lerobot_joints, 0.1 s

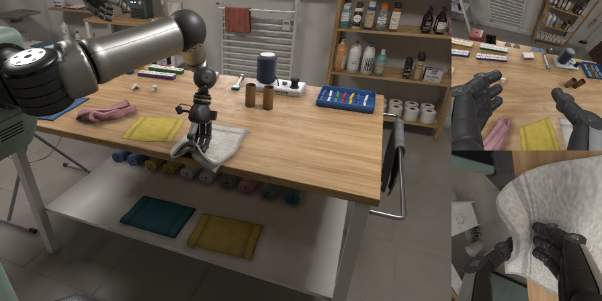R joints 103 32 -134 73 -80 35 122, 508 -341 870, -42 -1 -91, 91 0 -42, 23, tips 0 -24 146, 23 18 147, 0 17 147, -23 15 147. L joints 138 24 -124 97 -42 -8 -105, 738 77 1246, 81 -20 -55, -10 -97 20, 76, tips 0 48 145, 23 -46 147, 0 -46 147, -23 -46 147. Torso joints 717. Camera -398 -818 1466, 80 32 -51, 37 -93 -1
{"right_j1.pos": 103.2, "right_j2.pos": 31.7, "right_j3.pos": -133.5, "right_j4.pos": 72.9, "right_j5.pos": -80.0, "right_j6.pos": 35.3, "right_j7.pos": 121.8, "right_grip.pos": 19, "right_thumb_x.pos": 0.0, "right_thumb_y.pos": -23.9, "right_thumb_z.pos": 145.5, "right_index_x.pos": 23.0, "right_index_y.pos": 17.6, "right_index_z.pos": 147.0, "right_middle_x.pos": 0.0, "right_middle_y.pos": 17.2, "right_middle_z.pos": 147.1, "right_ring_x.pos": -23.0, "right_ring_y.pos": 15.0, "right_ring_z.pos": 146.8, "left_j1.pos": 137.6, "left_j2.pos": 24.4, "left_j3.pos": -124.2, "left_j4.pos": 96.6, "left_j5.pos": -42.3, "left_j6.pos": -8.0, "left_j7.pos": -104.9, "left_grip.pos": 60, "left_thumb_x.pos": 0.0, "left_thumb_y.pos": 47.8, "left_thumb_z.pos": 145.1, "left_index_x.pos": 23.0, "left_index_y.pos": -45.7, "left_index_z.pos": 146.6, "left_middle_x.pos": 0.0, "left_middle_y.pos": -45.6, "left_middle_z.pos": 146.8, "left_ring_x.pos": -23.0, "left_ring_y.pos": -45.7, "left_ring_z.pos": 146.8, "t1.pos": 717.4}

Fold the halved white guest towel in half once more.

{"right_j1.pos": 104.9, "right_j2.pos": 36.4, "right_j3.pos": -131.6, "right_j4.pos": 80.1, "right_j5.pos": -76.8, "right_j6.pos": 29.8, "right_j7.pos": 126.6, "right_grip.pos": 50, "right_thumb_x.pos": 0.0, "right_thumb_y.pos": -42.1, "right_thumb_z.pos": 144.7, "right_index_x.pos": 23.0, "right_index_y.pos": 42.6, "right_index_z.pos": 146.0, "right_middle_x.pos": 0.0, "right_middle_y.pos": 40.2, "right_middle_z.pos": 146.1, "right_ring_x.pos": -23.0, "right_ring_y.pos": 38.9, "right_ring_z.pos": 146.4, "left_j1.pos": 137.4, "left_j2.pos": 24.2, "left_j3.pos": -124.3, "left_j4.pos": 96.4, "left_j5.pos": -42.2, "left_j6.pos": -8.0, "left_j7.pos": -104.9, "left_grip.pos": 60, "left_thumb_x.pos": 0.0, "left_thumb_y.pos": 47.5, "left_thumb_z.pos": 145.1, "left_index_x.pos": 23.0, "left_index_y.pos": -45.2, "left_index_z.pos": 146.6, "left_middle_x.pos": 0.0, "left_middle_y.pos": -45.4, "left_middle_z.pos": 146.8, "left_ring_x.pos": -23.0, "left_ring_y.pos": -45.4, "left_ring_z.pos": 146.8, "t1.pos": 717.6}
